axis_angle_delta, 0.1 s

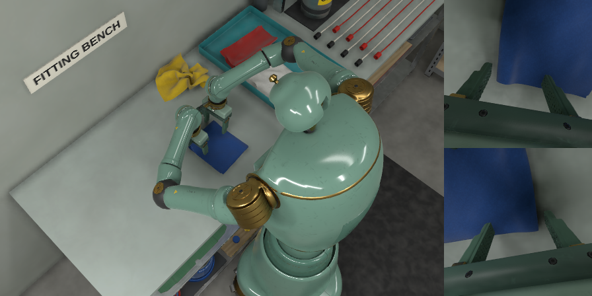R 527 -52 787, -6 13 -99, 100 8 -4, 77. L 513 66 790, -3 -10 -99, -100 -8 4, 77. Base. Camera -160 648 2330, 34 -36 -87, -72 -69 1

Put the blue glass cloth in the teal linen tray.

right position: 0.0 -0.1 0.0; rotation: 0.94 -0.27 -0.20 0.3; gripper: 7.5
left position: 0.0 0.0 0.0; rotation: -0.95 -0.23 -0.20 0.3; gripper: 7.5
base: 0.0 0.0 0.0
